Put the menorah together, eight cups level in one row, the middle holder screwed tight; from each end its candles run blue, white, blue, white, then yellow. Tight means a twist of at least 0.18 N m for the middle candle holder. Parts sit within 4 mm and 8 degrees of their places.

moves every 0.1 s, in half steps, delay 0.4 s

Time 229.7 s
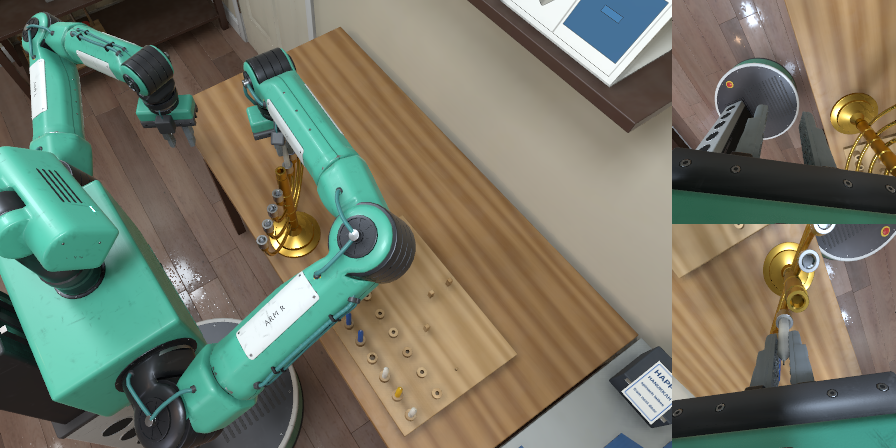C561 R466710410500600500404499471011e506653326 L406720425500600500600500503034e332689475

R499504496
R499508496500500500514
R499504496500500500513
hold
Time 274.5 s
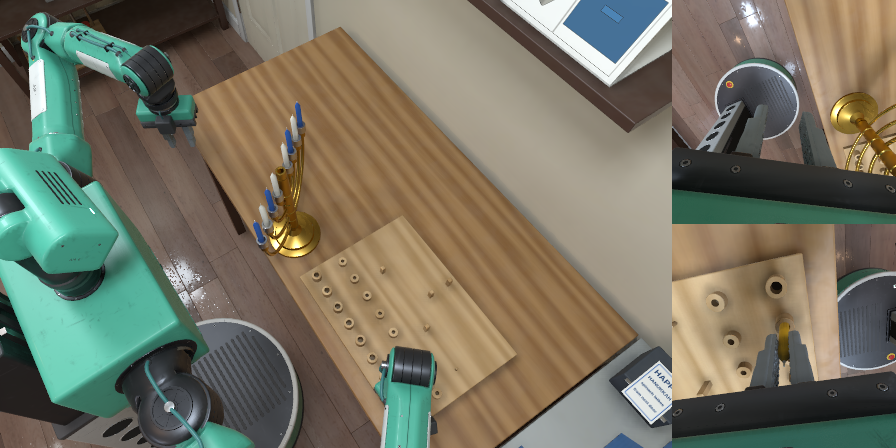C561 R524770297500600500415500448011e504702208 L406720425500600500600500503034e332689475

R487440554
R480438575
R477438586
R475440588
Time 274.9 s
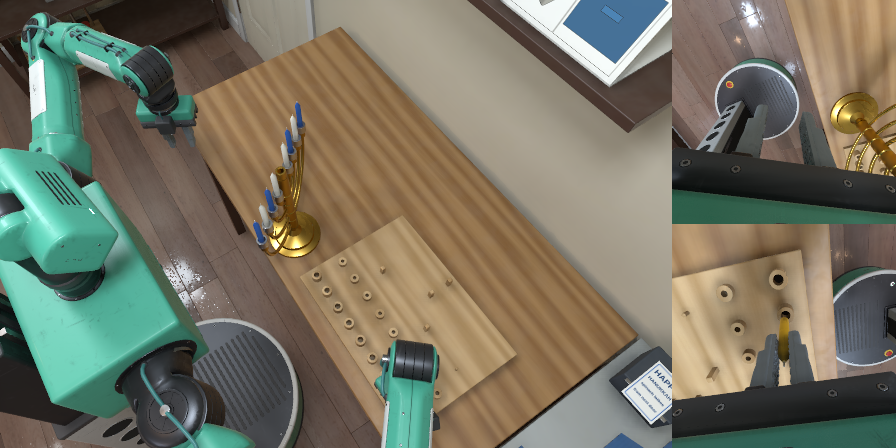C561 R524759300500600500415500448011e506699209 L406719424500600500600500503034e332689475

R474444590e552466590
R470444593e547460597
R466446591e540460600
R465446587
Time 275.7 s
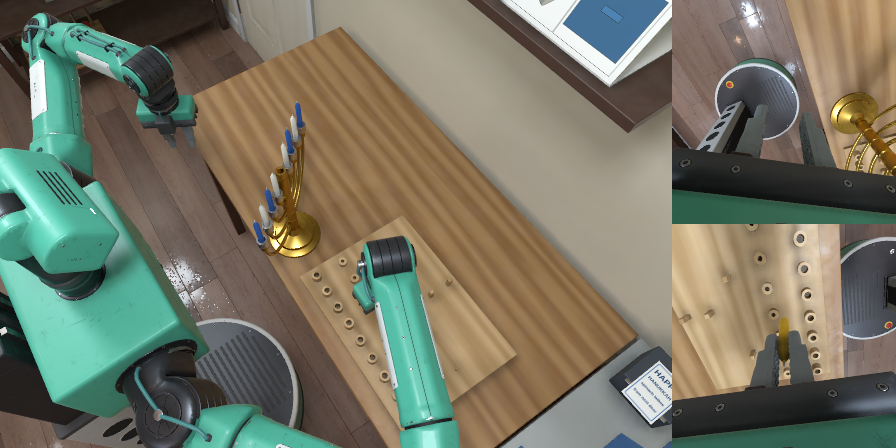C561 R512733341500600499415500448011e527685247 L406720425500600500600500503034e332690475

R448446576e498456591
R443448574502500500500e494460588
R439446571e488462588
R437446569e481460587
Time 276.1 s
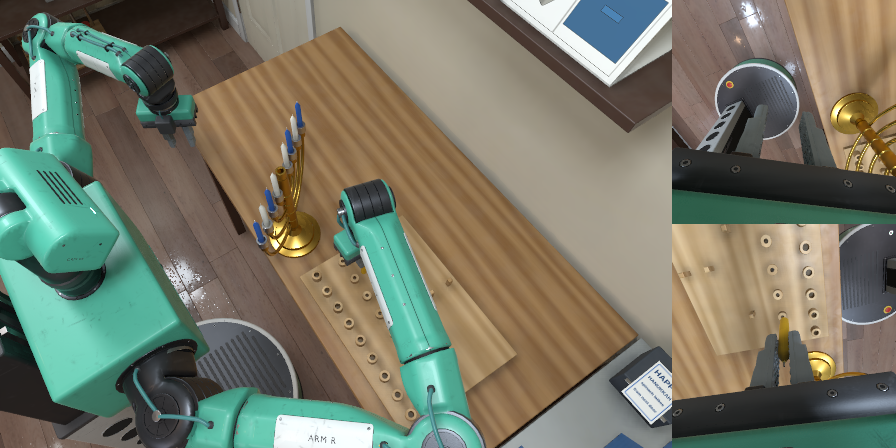C561 R504722357500600499415500448011e529677269 L406720425500600500600500503034e332689475

R434446565e475458586
R432446564e471460583
R432448564e465464583
R432450564e461466582
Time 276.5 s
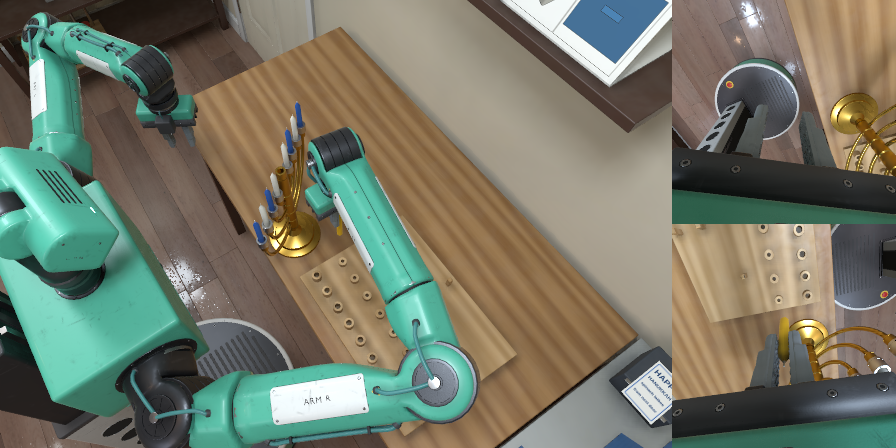C561 R491711374500600500415500448011e526667289 L406720425500600500600500503034e332689475

R432454564e456468579
R434464561e456472575
R446480546
R462496529
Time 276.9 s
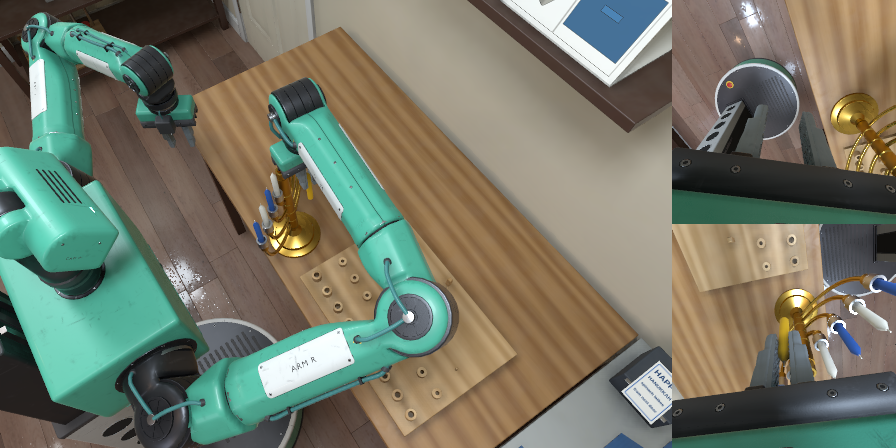C561 R476699389500600500415500448011e518658307 L406720425500600500600500503034e332689475

R481502511
R496500501
R499498496
hold
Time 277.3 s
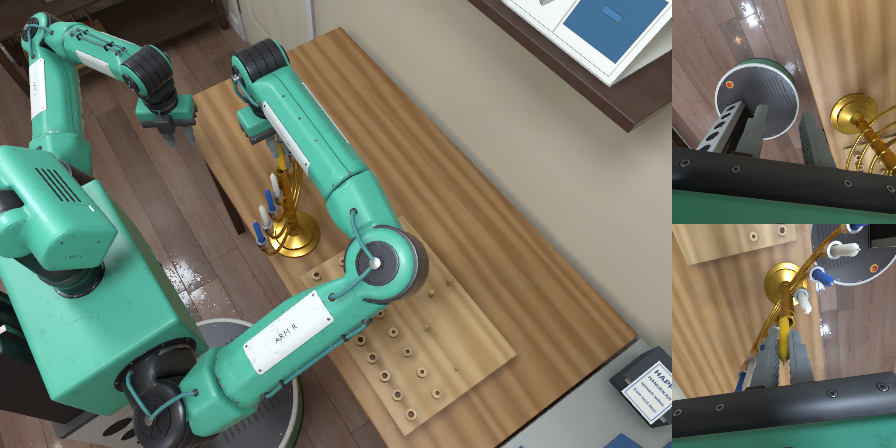C561 R464695400500600500415500448011e510653320 L406720425500600500600500503034e332689475

hold
hold
R500514498
R502530498
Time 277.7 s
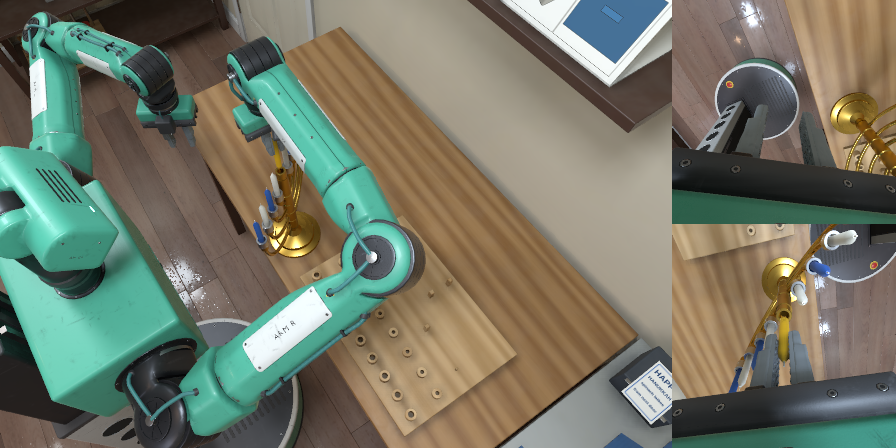C561 R463695400500600500415500448011e510654321 L406720425500600500600500503034e332689475

R501534496
R499528496
R497516496
hold
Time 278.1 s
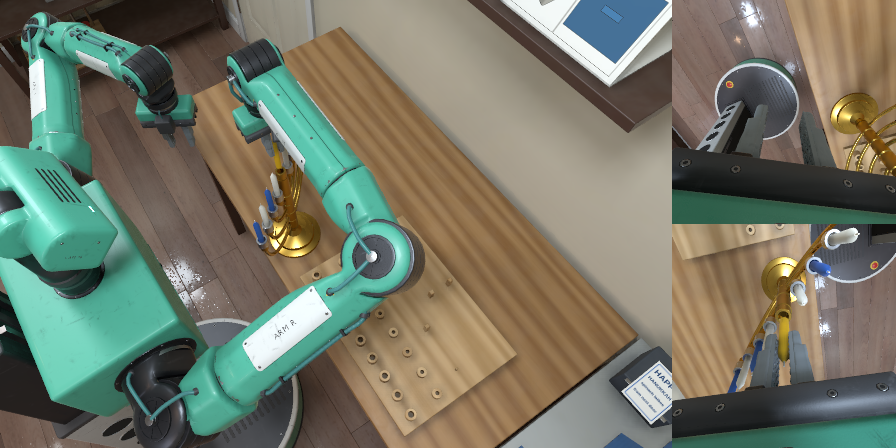C561 R463698401500600500415500448011e511655321 L406720425500600500600500503034e332689475

hold
hold
R500498498500500502500
hold
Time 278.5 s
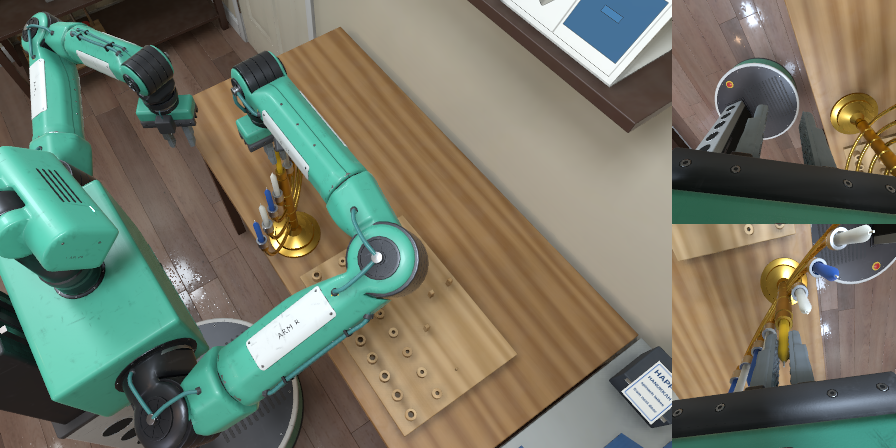C561 R463702400500600500415500448011e512657321 L406720425500600500600500503034e332689475

R498502498
R498506498500500500514
R498506498500500500513
hold
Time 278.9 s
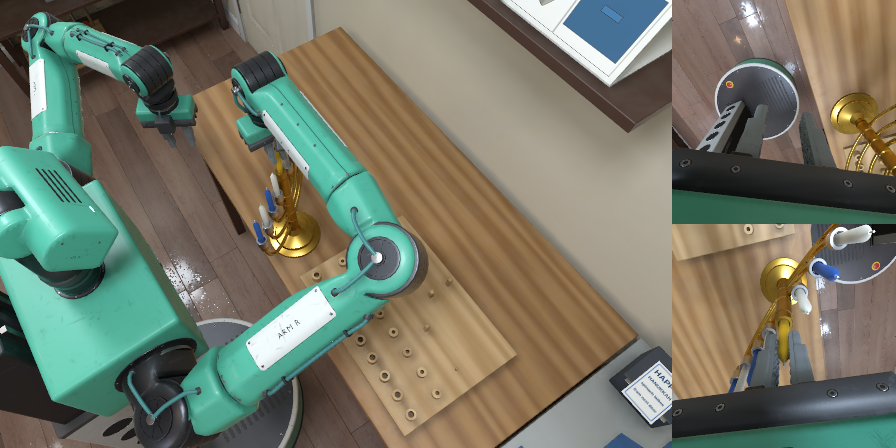C561 R463702400499600500415499448011e512657321 L406720425500600500600500503034e332689475

hold
R501494496
R499472496
R500448498
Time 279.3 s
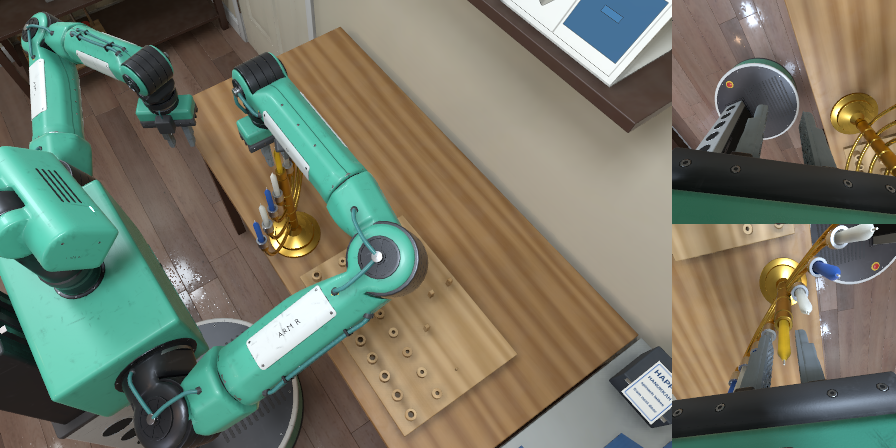C561 R463704401500600499415499448024e512658322 L406720425500600500600500503034e332689475

R499442496
R501450490502500500507
R510468468
R519484445500500500511
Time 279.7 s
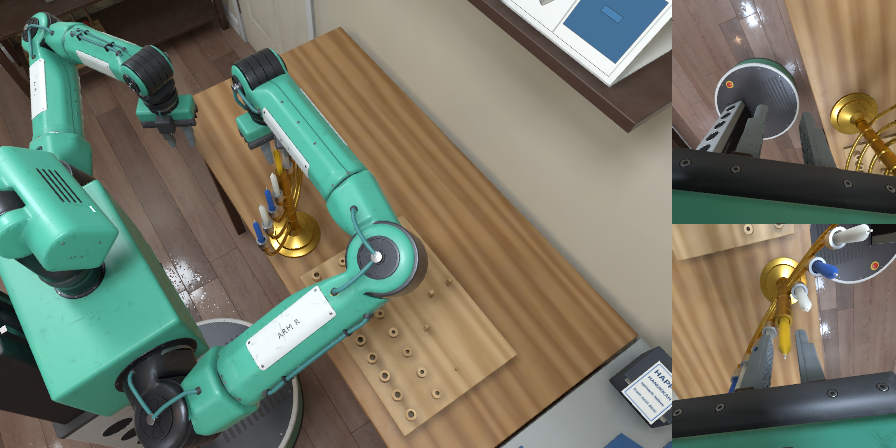C561 R463698401499600500415499448024e511655322 L406720425500600500600500503034e332689475

R526490422e527498434
R530490405500500500510e532500419
R531486399e533506413
R531484401500500500511e528508411
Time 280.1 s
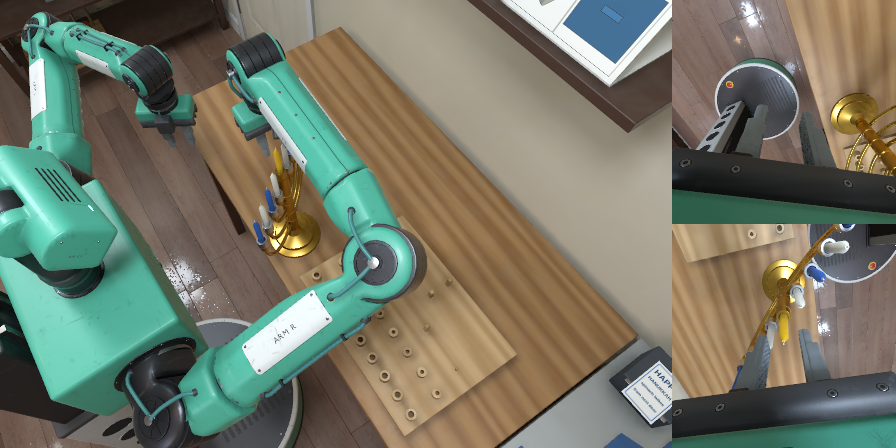C561 R466691393499600500415500448042e512653316 L406720425500600500600500503034e332689475

R532486405e523510412
R531488403498500500511e518512411
R531488401
R530490405498500500506
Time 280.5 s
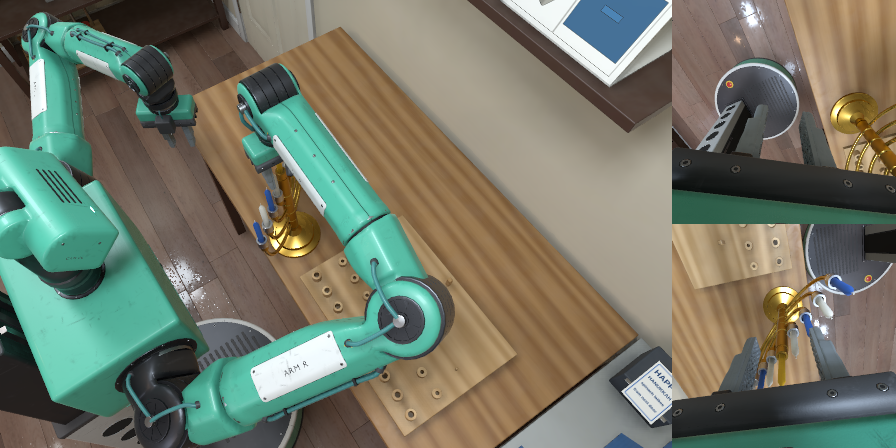C561 R472688374500600501415500448063e519653296 L406720425500600500600500503034e332689475

R526492420e501506417
R518492441e491490431
R508494469e491490461
R501498490
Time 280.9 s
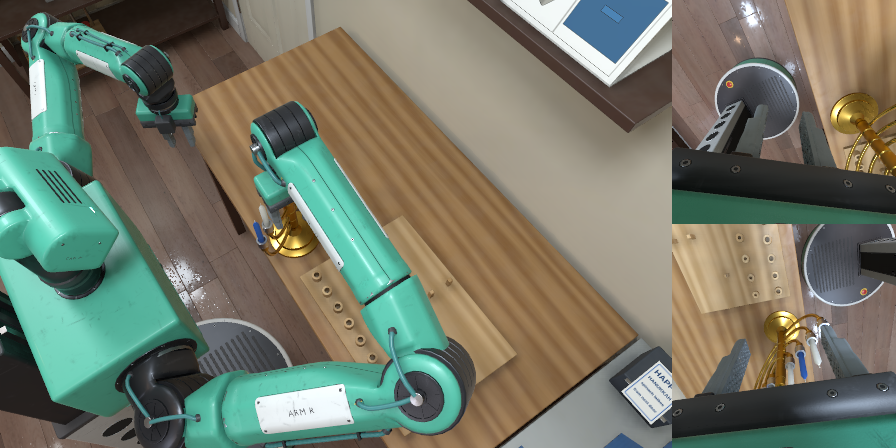C561 R479686354500600501415500448080e523657276 L406720425500600500600500503034e332689475

hold
hold
hold
hold
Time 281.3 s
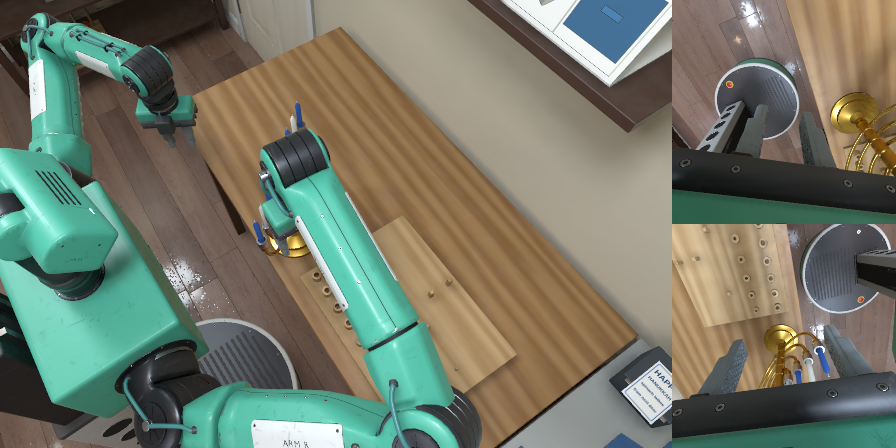C561 R482685346500600500415500448080e521655266 L406720425500600500600500503034e332689475

hold
hold
hold
hold
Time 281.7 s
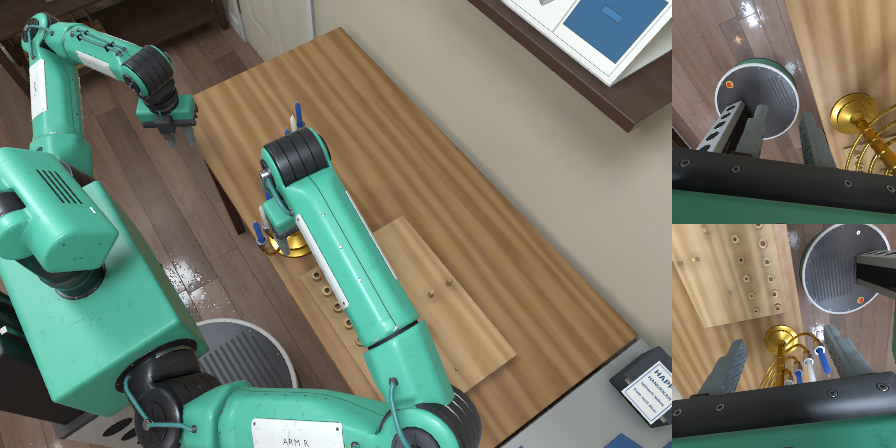C561 R482685346500600500415500448080e521655266 L406720425500600500600500503034e332689475

hold
hold
hold
hold
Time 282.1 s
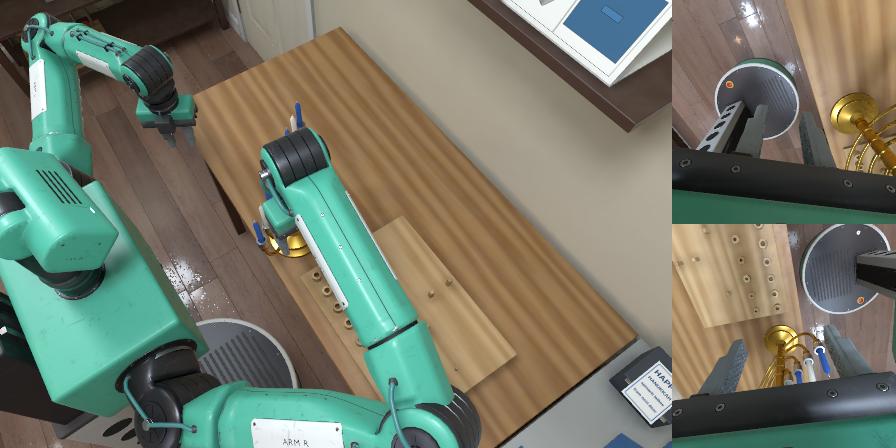C561 R482685346500600500415500448080e521655266 L406720425500600500600500503034e332689475

hold
hold
hold
hold
